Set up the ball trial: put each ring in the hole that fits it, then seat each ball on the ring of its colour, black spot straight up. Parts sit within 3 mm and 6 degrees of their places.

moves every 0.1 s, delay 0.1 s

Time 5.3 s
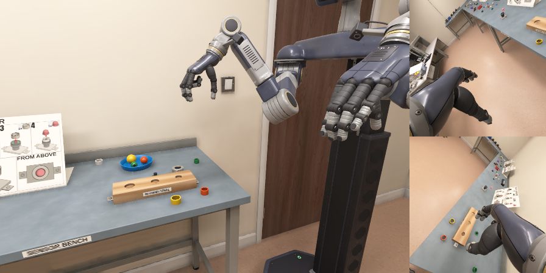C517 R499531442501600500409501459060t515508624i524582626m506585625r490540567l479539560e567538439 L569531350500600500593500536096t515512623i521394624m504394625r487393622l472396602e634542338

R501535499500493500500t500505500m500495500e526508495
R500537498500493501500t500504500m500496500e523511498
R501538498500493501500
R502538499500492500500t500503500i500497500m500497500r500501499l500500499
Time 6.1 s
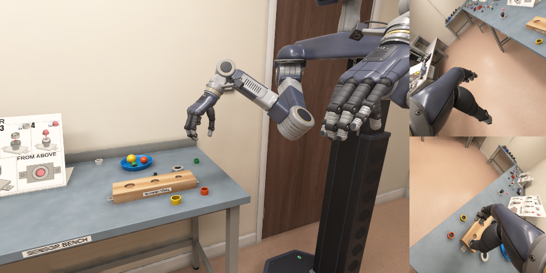C517 R500562440500600501420501440047t515516624i524577625m506577625r490541566l479539559e579552442 L568531350500600500593500536096t515512623i521394624m504394625r487393622l472396602e634542338

R501538497500492500500e508521513
R501539498500492501500e506525518
R501538498499492500500
R502538499499492500500
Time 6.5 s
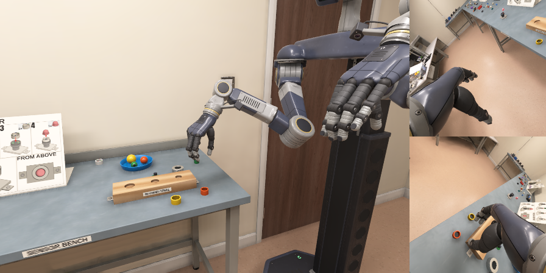C517 R500580438500600501429500430047t515516624i524577625m506577625r490541566l479539560e583561448 L569531350500600500593500536096t515512623i521394624m504394625r487393622l472396602e634542338

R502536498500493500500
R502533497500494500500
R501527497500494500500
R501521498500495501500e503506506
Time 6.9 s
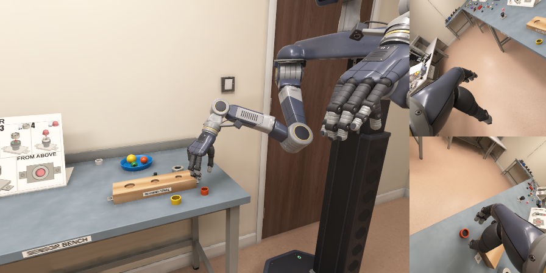C517 R500596436501600501437501422047t515516624i524577625m506577625r490541566l479539560e586570456 L569531350500600500593500536096t515512623i521394624m504394625r487393622l472396602e634542338

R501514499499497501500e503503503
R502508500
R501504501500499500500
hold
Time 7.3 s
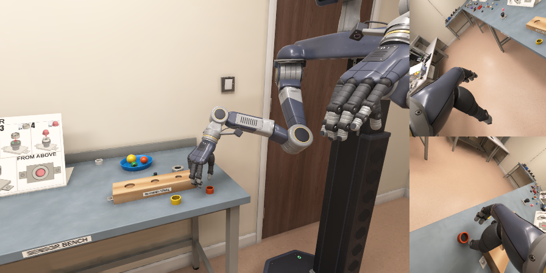C517 R501601436500600500440500420047t515516624i524577625m506577625r490541566l479539560e587571457 L569531350500600500593500536096t515512623i521394624m504394625r487393622l472396602e634542338

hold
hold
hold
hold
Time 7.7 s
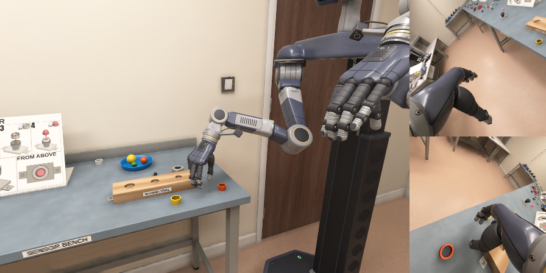C517 R500601436500600500440500420047t515516624i524577625m506577625r490541566l479539560e587571457 L569531350500600500593500536096t515512623i521394624m504394625r487393622l472396602e634542338

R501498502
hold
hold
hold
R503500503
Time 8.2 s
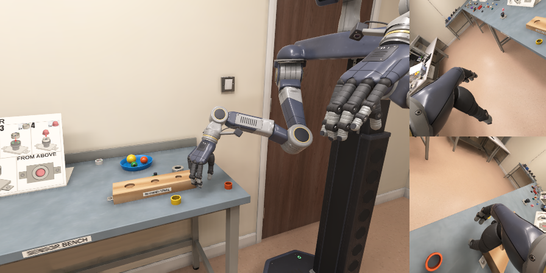C517 R501601436500600500440500420047t515516624i524577625m506577625r490541566l479539560e587571457 L569531350500600500593500536096t515512623i521394624m504394625r487393622l472396602e634542338

R505500504
R509500505
R513500507
R516501510
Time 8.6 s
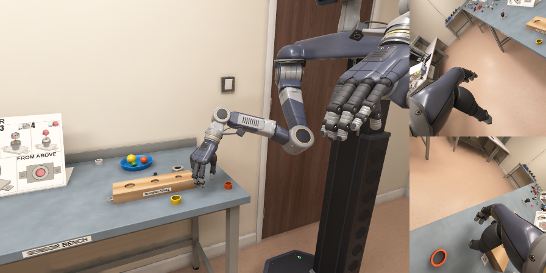C517 R503601437500600500440500420047t515516624i524577625m506577625r490541566l479539560e589572458 L568531350500600500593500536096t515512623i521394624m504394625r487393622l472396602e634542338

R519501511
R523501512e518508511
R525501512e520507513
R523501512
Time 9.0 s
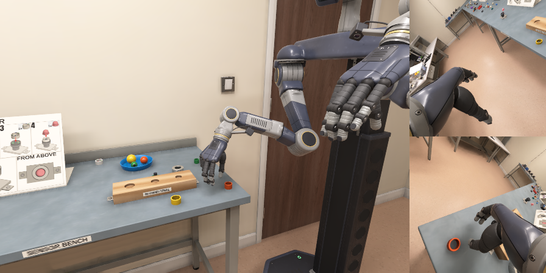C517 R514602442500600500440500420047t515516624i524577625m506577625r490541566l479539560e599577464 L569531350500600500593500536096t515512623i521394624m504394625r487393622l472396602e634542338

R521501511
R518501510
R513501508
R509501505
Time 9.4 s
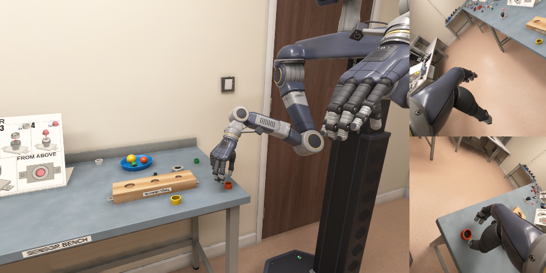C517 R522602446499600500440500420047t515516624i524577625m506577625r490541566l479539560e605580471 L569531350500600500593500536096t515512623i521394624m504394625r487393622l472396602e634542338

R506500503
hold
hold
hold
hold
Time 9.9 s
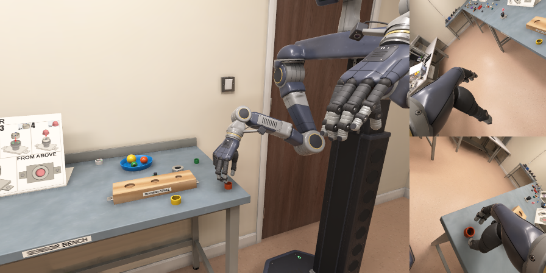C517 R523602446500600500440500420047t515516624i524577625m506577625r490541566l479539560e607580472 L569531350500600500593500536096t515512623i521394624m504394625r487393622l472396602e634542338

R501501502
R501503501
R501505501
R501507501
R501510501
